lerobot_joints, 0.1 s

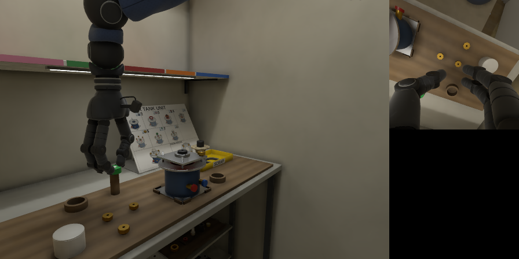R joints 111 5 -128 77 -59 28 53, 888 36 164, 0 0 -100, -34 94 0, 32, tips 0 -28 177, 15 27 178, -15 27 178. Torso joints 724. Base. Camera 369 310 344, 66 -73 -17, -74 -67 1
{"j1.pos": 111.2, "j2.pos": 5.3, "j3.pos": -127.8, "j4.pos": 77.3, "j5.pos": -59.3, "j6.pos": 27.9, "j7.pos": 52.8, "grip.pos": 21, "thumb_x.pos": 0.0, "thumb_y.pos": -28.2, "thumb_z.pos": 176.7, "index_x.pos": 15.2, "index_y.pos": 26.5, "index_z.pos": 178.0, "middle_x.pos": -15.2, "middle_y.pos": 26.6, "middle_z.pos": 178.3, "t1.pos": 723.5, "forward.pos": 0.0, "left.pos": 0.0, "turn_left.pos": 0.0}

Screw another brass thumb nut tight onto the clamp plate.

{"j1.pos": 108.1, "j2.pos": 3.3, "j3.pos": -129.6, "j4.pos": 75.4, "j5.pos": -56.1, "j6.pos": 26.3, "j7.pos": 33.1, "grip.pos": 21, "thumb_x.pos": 0.0, "thumb_y.pos": -29.0, "thumb_z.pos": 176.7, "index_x.pos": 15.2, "index_y.pos": 26.9, "index_z.pos": 177.9, "middle_x.pos": -15.2, "middle_y.pos": 26.2, "middle_z.pos": 178.2, "t1.pos": 723.8, "forward.pos": 0.0, "left.pos": 0.1, "turn_left.pos": 0.0}
